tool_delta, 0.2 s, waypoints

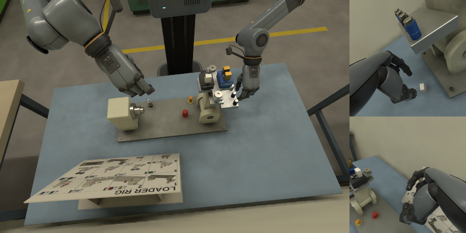R -105 405 277, 34 93 16, 43 0 -90, 17, tips 17 23 107, 26 69 109, 6 44 75, -13 40 66. L 249 664 390, -9 100 -3, -14 2 99, 19, tips 17 -21 124, 26 -71 125, 6 -44 75, -13 -40 66. Base. Camera 752, -5 92 40, 100 5 0

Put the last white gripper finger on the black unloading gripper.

R501499500500499500501t500500500i500500500m500500499r500500500 L503500516500500500501t501500500i500501500m500499498r500500500 B500500500
